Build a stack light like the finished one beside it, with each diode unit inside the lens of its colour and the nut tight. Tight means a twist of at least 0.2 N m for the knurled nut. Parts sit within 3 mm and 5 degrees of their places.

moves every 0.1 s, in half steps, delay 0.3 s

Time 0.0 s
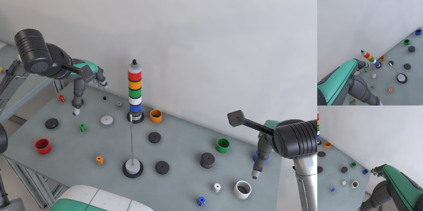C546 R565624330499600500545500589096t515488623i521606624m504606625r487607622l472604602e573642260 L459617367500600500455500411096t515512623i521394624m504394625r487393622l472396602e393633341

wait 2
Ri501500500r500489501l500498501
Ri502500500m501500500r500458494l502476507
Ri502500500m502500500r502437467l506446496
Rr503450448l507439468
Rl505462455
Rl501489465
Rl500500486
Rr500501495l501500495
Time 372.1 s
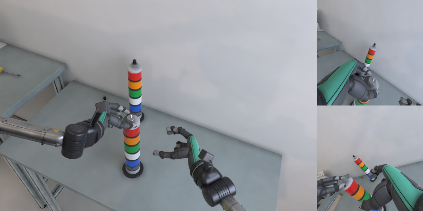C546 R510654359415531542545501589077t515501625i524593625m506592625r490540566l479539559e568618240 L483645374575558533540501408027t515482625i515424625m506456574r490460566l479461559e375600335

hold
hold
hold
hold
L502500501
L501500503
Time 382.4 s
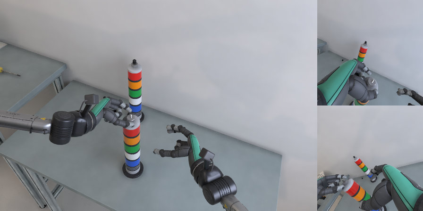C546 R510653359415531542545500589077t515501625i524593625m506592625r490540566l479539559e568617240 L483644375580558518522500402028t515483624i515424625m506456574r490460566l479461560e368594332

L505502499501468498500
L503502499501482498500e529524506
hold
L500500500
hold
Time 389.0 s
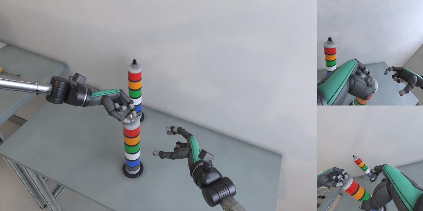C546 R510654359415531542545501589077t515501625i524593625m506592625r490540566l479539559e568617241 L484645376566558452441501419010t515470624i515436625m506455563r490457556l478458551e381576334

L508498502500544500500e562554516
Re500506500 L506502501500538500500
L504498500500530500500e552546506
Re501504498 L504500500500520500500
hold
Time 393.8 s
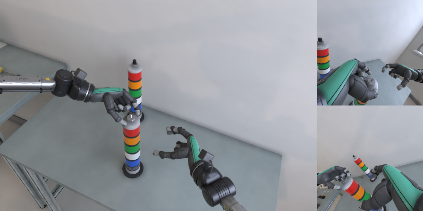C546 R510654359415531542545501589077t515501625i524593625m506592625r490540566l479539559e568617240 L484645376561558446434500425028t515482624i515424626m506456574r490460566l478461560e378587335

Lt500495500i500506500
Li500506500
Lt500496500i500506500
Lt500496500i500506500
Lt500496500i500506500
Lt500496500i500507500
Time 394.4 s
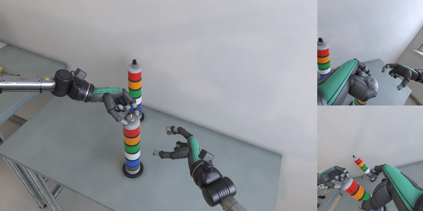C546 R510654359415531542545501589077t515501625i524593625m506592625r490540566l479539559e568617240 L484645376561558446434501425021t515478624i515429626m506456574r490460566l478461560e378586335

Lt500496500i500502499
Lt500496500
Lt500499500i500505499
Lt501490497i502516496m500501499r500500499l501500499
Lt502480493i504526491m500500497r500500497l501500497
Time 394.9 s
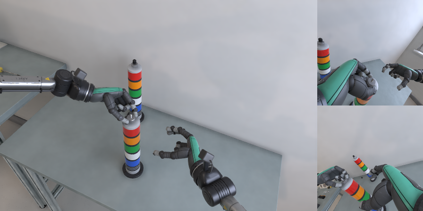C546 R511654359415531542545501589077t515501625i524593625m506592625r490540566l479539559e568617240 L484645376561558446434501425013t515473624i515435626m506456574r490460566l478461560e378586335

Lt503473490i506531487m500500497
L500500500500508500500m500500497r500500497l501500497
L500500500500516500500m500500497r500500497l500500498
L500500500500518500500m500500497l500500498
L500500500498518499500t502473490m500500497r500500497l500500498
L501500498500512500500
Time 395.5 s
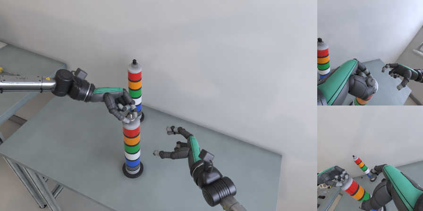C546 R511654359415531542545501589077t515501625i524593625m506592625r490540566l479539559e568617240 L484645376560558445432501426010t515471624i515437626m506456571r490460563l479461557e379587336

Lm500500497r500499497l500499498
hold
hold
L499498497500508500500m500499497r499499499l500499498
L499498497498516499500
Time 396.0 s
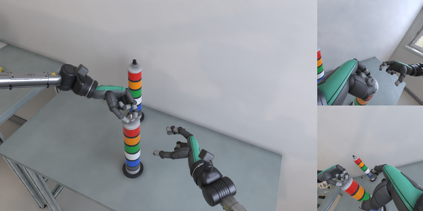C546 R511654359415531542545501589077t515501625i524593625m506592625r490540566l479539559e568617240 L484645376554558439424501435010t516472624i515438626m506456567r490460559l479460554e383588337

L501500498498518499500
L501500498499516502500r500499499l500499499
L497498501502510501500
hold
hold
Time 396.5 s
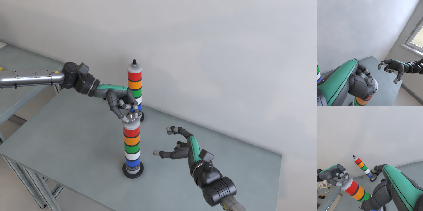C546 R511654359415531542545501589077t515501625i524593625m506592625r490540566l479539559e568617240 L484645376549557434419501441010t516472624i515438625m507455563r490458557l478459551e387590338

Lt501468487i506532485r500499500
Lt502462482i508538479
L497498501500506500500i508539478
L499498502500510500500t503462481
L500498504500514500500
L500498504500518500500
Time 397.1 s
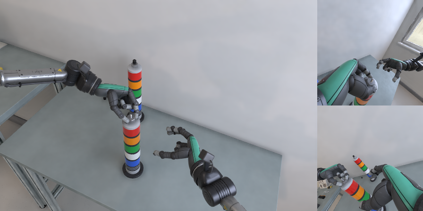C546 R511654359415531542545501589077t515501625i524593625m506592625r490540566l479539559e568617240 L484645375545558432417501445009t516471624i515438625m507455563r490457556l478458551e389590339

L500498504500522500500
L501500505500522500500
L501498505500518500500
L501498503500512500500
L499498502500508500500
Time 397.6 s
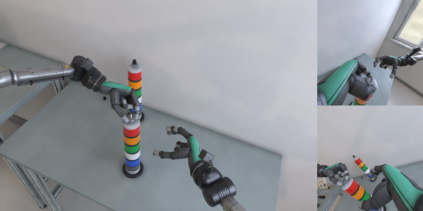C546 R511654359415531542545501589077t515501625i524593625m506592625r490540566l479539559e568618240 L485645375534558426409501458009t516470624i516438625m507455563r490457556l478458551e396593340

hold
L498498503
hold
hold
hold
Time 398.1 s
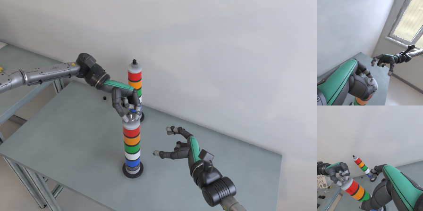C546 R511654359415531542545501589077t515501625i524593625m506592625r490540566l479539559e568617240 L485645375528558423406501466009t517471624i516438625m507455563r490457556l478458551e403595340

hold
hold
hold
hold
hold
Lt501462481
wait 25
L500498504500504500500
L500500504499510502500
L500500504500514500500
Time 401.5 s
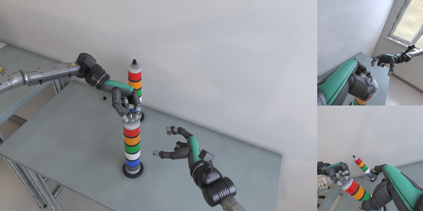C546 R511654359415531542545501589077t515501625i524593625m506592625r490540566l479539559e568617240 L485645375528558423406501466009t516471624i516438625m507455563r490457556l478458551e403595340

L500498504500514500500
hold
hold
Lt500461481
hold
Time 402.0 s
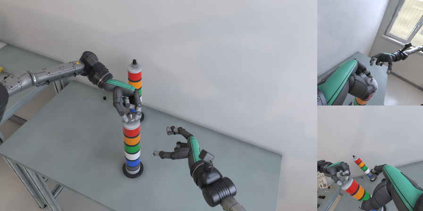C546 R511654359415530542545501589077t515501625i524593625m506592625r490540566l479539559e568617240 L485645375522558421404500474009t516471624i516438625m507455563r490457556l478458551e410598340

hold
hold
hold
hold
hold
hold
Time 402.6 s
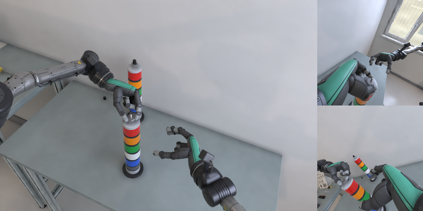C546 R511654359415530542545501589077t515501625i524593625m506592625r490540566l479539559e568617240 L485645375521558421403500475009t516471624i516438625m507455563r490457556l478458551e411599340

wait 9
Lt500465484i507536481
Lt500483495i503517494
Lt500501500i500499500
hold
Lt499501500i499499500
Lt500501500i500499500
Lt499503499i500497499
Lt499508499i500491499m500501505r500502503l500502503
Lt499509500i500488500m500501506r500503504l500501503
Li500492500m500500506r500502506l501502506
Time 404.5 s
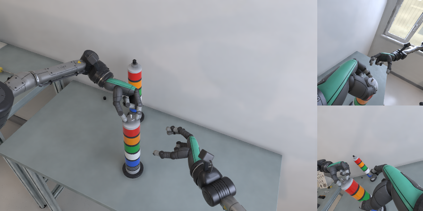C546 R510654359415531542545501589077t515501625i524593625m506592625r490540566l479539559e568617240 L484645376521558421403500475014t516474624i515435626m507455563r490457556l478458551e411599340

Lm500500506l501501503
Lt500501500m500500505
Lm500501504r500500502l500500502
Lr500500502
Lr500500502
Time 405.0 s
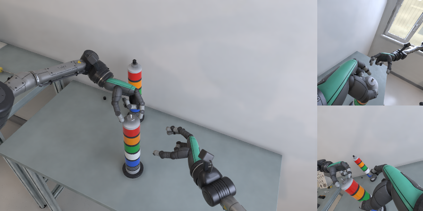C546 R510654359415531542545501589077t515501625i524593625m506592625r490540566l479539559e568617240 L484645376521558421403500475028t515483624i515424625m507456570r490460562l479460556e412599340

Lr500500502l500500502
hold
hold
hold
Ll501501500
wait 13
L498500499500490500500
L497500501500476500500
L493498500500462500500
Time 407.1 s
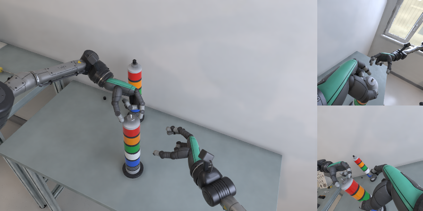C546 R510654359415531542545501589077t515501625i524593625m506592625r490540566l479539559e568617240 L484645376521558421403500475028t515483624i515424625m507457574r490460566l479461559e412599340

L490498497500454500500
L490498494501446498500
L491498492501440498500
L492496493500436500500
L493498491500436500500
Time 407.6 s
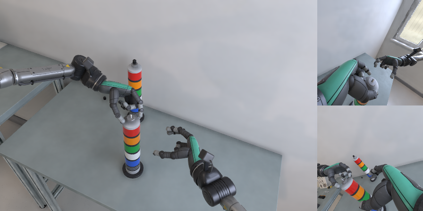C546 R510654359415531542545501589077t515501625i524593625m506592625r490540566l479539559e568617240 L484645376539557428412500453028t515483624i515424625m507457574r490460566l479461559e394592340

L495498490502438501500
L496498491500438500500
L499498490500438500500e474492485
L499502490500438500500
L499506490501438503500e487548499
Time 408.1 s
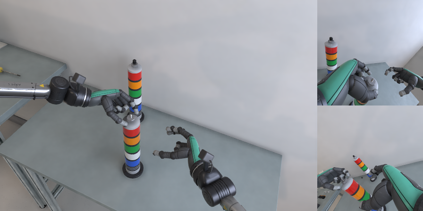C546 R510654359415531542545501589077t515501625i524593625m506592625r490540566l479539559e568617240 L484645375571557460451500413028t515483624i515424625m507457574r490460566l479461559e372585333

Re499492502 L501500491502438501500e502556508
L501506491499436502500e525558517
Re496480502 L504492493501438498500e545548522
L503508490500442500500e556556527
L506502494500448500500e563556524
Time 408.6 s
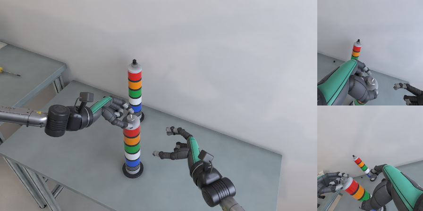C546 R510655359415531542545501589077t515501625i524593625m506592625r490540566l479539559e568620240 L483646374581558504505500400028t515483624i515424625m507457574r490460566l479461559e367592331

L507500497500458500500e557548518
L505500496500468500500e547540512
L502502497500482500500
hold
L502500501503498499500
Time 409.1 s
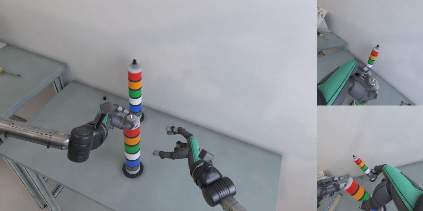C546 R511654359415530542545501589077t515501625i524593625m506592625r490540566l479539559e568617240 L483645374570558542551500414028t515483624i515424625m507457574r490460566l479461559e380604336

hold
L500500500500500500500
hold
hold
L500500500t500497500i499502500
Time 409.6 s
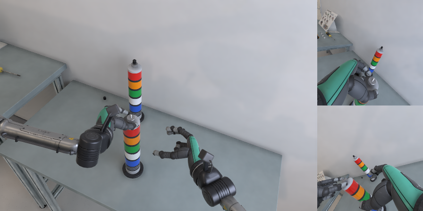C546 R510654359415531542545501589077t515501625i524593625m506592625r490540566l479539559e568618240 L484645374566557548558501419028t515483624i515424625m507457574r490460566l479461559e384607337

Lt500495500i499504500
Li500504500
Lt500496500i500504500
Lt500497500i500504500
Lt500497500i500504500
Lt500497500i500504500
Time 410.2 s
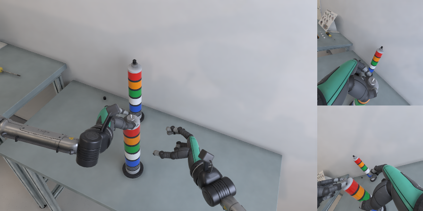C546 R510654359415531542545501589077t515501625i524593625m506592625r490540566l479539559e568618240 L484645374566557548558501419023t515480624i515426625m507457574r490460566l479461559e383607337

Lt500497500i500504500
Lt500497500i500504500
Lt500496500i500504500
Li500499500
Lt500496500
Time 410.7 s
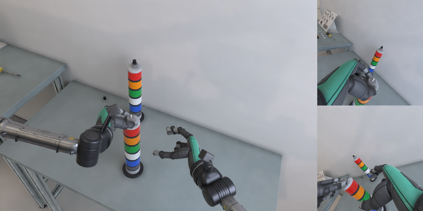C546 R510654359415531542545501589077t515501625i524593625m506592625r490540566l479539559e568618240 L484645374566557548558501419015t515475624i515432625m507457574r490460566l479461559e384607337

Lt500496499i501507499
L500500500500508500500t502483495i503520494m500500498r500500498l500499498e485508493
L498500503500518500500t503472489i505530488m500500497r500500497l500500497e467514485
L498500503500528500500t504469487i506533486m500500497r500500497
L498498503500536500500m500500497r500500497l501500497
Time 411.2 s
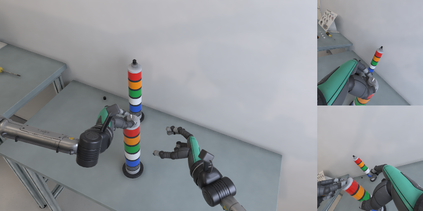C546 R511654359415531542545501589077t515501625i524593625m506592625r490540566l479539559e568618240 L484645374567557548558501418010t515471624i515433626m507457574r490460566l479461559e384607337

L497500505500544500500m500500497r500500497
L499500506500548500500t502468486m500500497r500500497l501499498
L499498506500548500500i506530487m500500497r500500497l500500498
L500498504498548499500
L500500504498550499500m500500497r500499497l500500498
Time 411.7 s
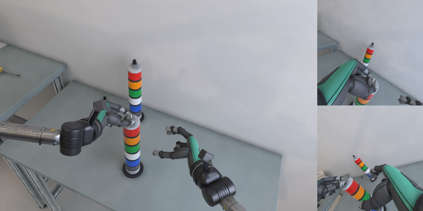C546 R510654359415531542545501589077t515501625i524593625m506592625r490540566l479539559e568617241 L483646375577558526531501405009t517471624i515437625m507457569r490460561l480461555e372607332

L502500504498550499500e485468493
Re500502500 L503500502500548500500
L504500500500544500500t500468486m500499498r499499499l500499499e513438513
L510502495498538499500
L508498498498530499500
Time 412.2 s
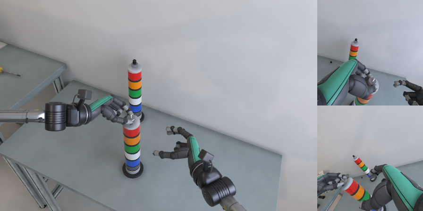C546 R510654359415531542545501589077t515501625i524593625m506592625r490540566l479539559e568617241 L483645375581558490488500401009t517470624i515436625m507457565r490459557l479460552e363602328

L506498501500524500500i506532486m500499499r500498499l500499499e569388518
L502496504503522499500e556428512
L503496502502526501500e539470509
L505498503499538502500
L506500506499546502500
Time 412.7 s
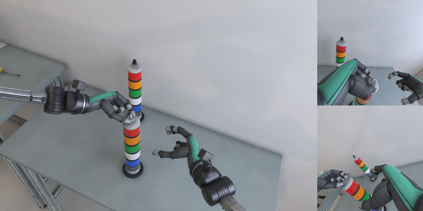C546 R510654359415531542545501589077t515501625i524593625m506592625r490540566l479539559e568618240 L483645376576557468461501408009t516470624i515436625m507455563r490457556l478459551e372580332

L505500508499550502500e552514522
L505500508499550502500e551532524
Re499496502 L506500506500550500500e556542524
L505502503500546500500e558550521
Re501506498 L506502501500544500500e558554516
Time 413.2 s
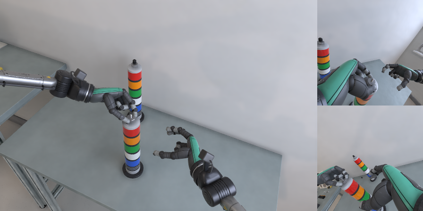C546 R511654359415531542545501589077t515501625i524593625m506592625r490540566l479539559e568618240 L484645376559557443431501428010t516470624i515437625m507455562r490457556l478459551e384578335

L505504499499540502500t499474488i506532485e556556512
Re498480503 L501502498500530500500
L496510502500520500500i504524488e537540504
hold
hold
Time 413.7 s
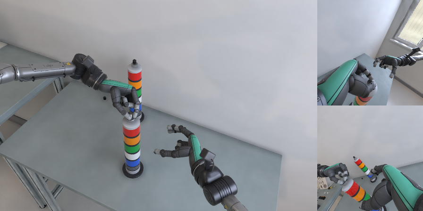C546 R511653359415530543545500589077t515501625i524593625m506592625r490540566l479539559e568618240 L485644376534557425409501459000t519464623i517445623m507455562r490457556l478459551e399589340

hold
hold
L495510501499506502500
L496510502499512502500
L498510503501516503500
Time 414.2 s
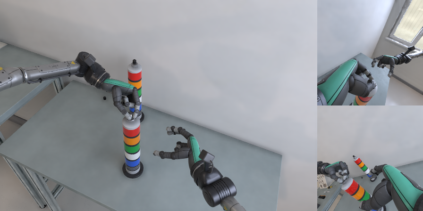C546 R511654359415530542545501589077t515501625i524593625m506592625r490540566l479539559e568618240 L485644376529557424406501465000t519463623i518445624m507455562r490457556l478459551e404594340

L496510502501514503500
hold
hold
L495510504501502503500
hold
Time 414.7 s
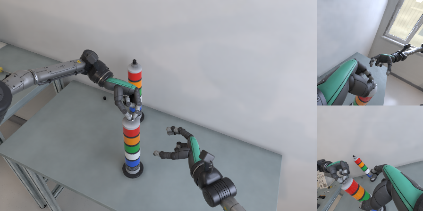C546 R511654359415530542545501589077t515501625i524593625m506592625r490540566l479539559e568618240 L485644376522557421403502474000t519463623i518445623m507455562r490457556l478459551e411597340

hold
hold
hold
hold
hold
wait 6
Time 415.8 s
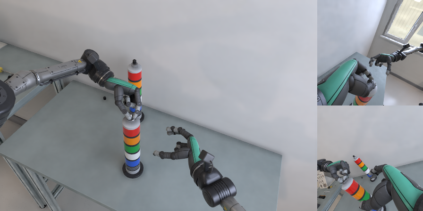C546 R511654359415530542545501589077t515501625i524593625m506592625r490540566l479539559e568618240 L485644376521557421403502475000t519463623i518446623m507455562r490457556l478459551e412598340

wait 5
L493506503
L493502503
L495500504
L494498506
hold
hold
L496498507
hold
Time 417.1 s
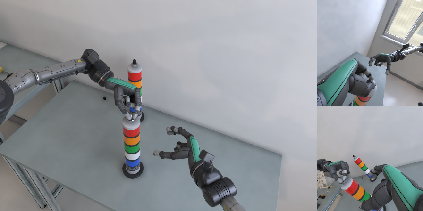C546 R511654359415530542545501589077t515501625i524593625m506592625r490540566l479539559e568618240 L485644375521557421403501475000t518462622i517445624m507455562r490457556l478459551e411597340

Lt501477489
Lt500487495i502514493m500500502r500501502l500501501
Lt498507501i499494500m499501507r500501504l500501503
Lt497520502i497480501m499501507r500503507l501503506
Lt497523502i497478502m500502506r500502508l501501507
Lt498520501i498483501m500501504
Lt500507500i500495500m500501504r500500502
Lt500501500m500499503r500500501l500500502
Lt500498500
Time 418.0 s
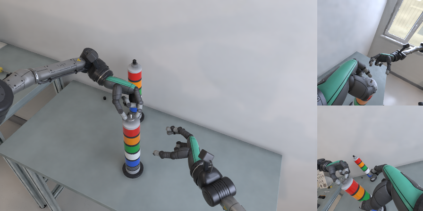C546 R510654359415531542545501589077t515501625i524593625m506592625r490540566l479539559e568618240 L484644376521558421403500475019t515477624i515429625m506456570r490460563l479461556e412597340

hold
hold
L497500501500494500500
L498502499500486500500
L497502498500480500500
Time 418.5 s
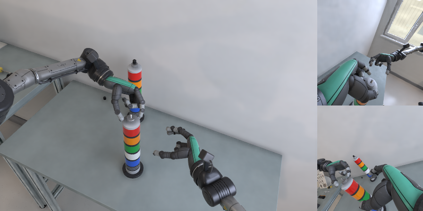C546 R510654359415531542545501589077t515501625i524593625m506592625r490540566l479539559e568618240 L484644376521558421403500475028t515483624i515423625m506456574r490460566l479461560e412597340

L495504497500474500500
L494504499500470500500
L495504497500468500500
L495504497500468500500
L495504497500470500500
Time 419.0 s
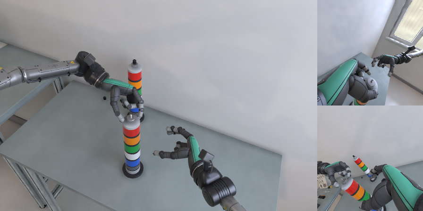C546 R510654359415531542545501589077t515501625i524593625m506592625r490540566l479539559e568618240 L484644376531558424407500462028t515483624i515423625m506456574r490460566l479461560e401593340

L497504498500474500500
L499502497500480500500
L499502497500486500500
L500500500
hold
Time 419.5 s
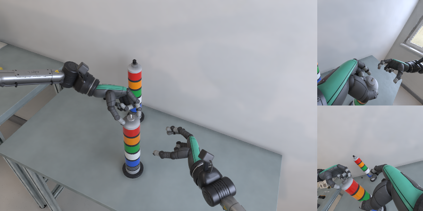C546 R510654359415531542545501589077t515501625i524593625m506592625r490540566l479539559e568618240 L484646376550557435421500439028t515483624i515423625m506456574r490460566l479461560e386588338

L500500500500498500500
hold
hold
hold
hold
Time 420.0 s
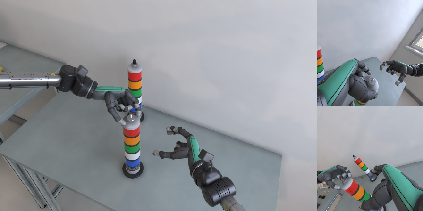C546 R510654359415531542545501589077t515501625i524593625m506592625r490540566l479539559e568618240 L484646376554557439425500434028t515483624i515423625m506456574r490460566l479461560e383587337

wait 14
Lt500496500i500504500
hold
Lt500496500i500504500
Lt500496500i500504500
hold
Lt500497500i500504500
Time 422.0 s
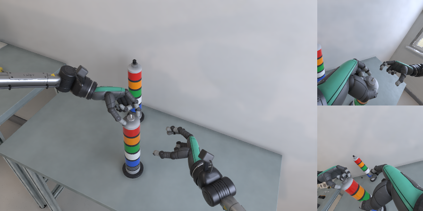C546 R510654359415531542545501589077t515501625i524593625m506592625r490540566l479539559e568618240 L484646376555557439425500433024t515480624i515426625m506456574r490460566l479461560e383587337

Lt500497500i500503500
Lt500497500i500503500
Lt500496500i500503500
Lt500496500i500503500
Lt500496500i500504500
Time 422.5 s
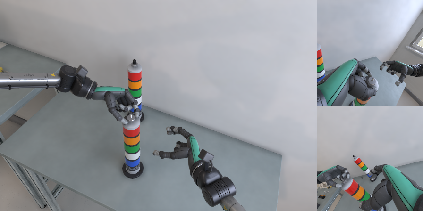C546 R510654359415531542545501589077t515501625i524593625m506592625r490540566l479539559e568618240 L484646376555557439425500433017t515475624i515431625m506456574r490460566l479461560e383587337

Lt500501500
L500498500500506500500t500498500i500501500
L502498501500512500500t501483495i502516495m500500498r500500498l500500498
L502500501500516500500t503469488i505529488m500500497r500500497
L502498501500516500500t504463482i507535482m500500497r500500497l501500497
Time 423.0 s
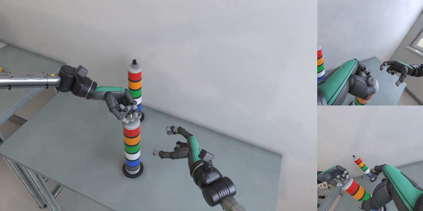C546 R510654359415531542545501589077t515501625i524593625m506592625r490540566l479539559e568618240 L484646376555557439425500433011t515471624i515435625m506456574r490460566l479461560e383587337

L502498501500512500500t504464483m500500497r500500497
Lt504463482m500500497r500500497l501499497
Lm500500497r500500497
Lm500500497r500500497l500500498
Lm500500497r500499497l500500498
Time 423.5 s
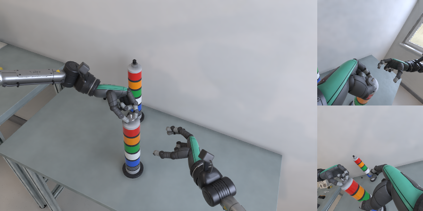C546 R511654359415531542545501589077t515501625i524593625m506592625r490540566l479539559e568618240 L484646376548557433419500442007t516469624i515438625m506456571r490460563l479461557e388589338

hold
Lm500500497r500499498l500499498
hold
hold
Lt503463482m500499499r499499499l500499499
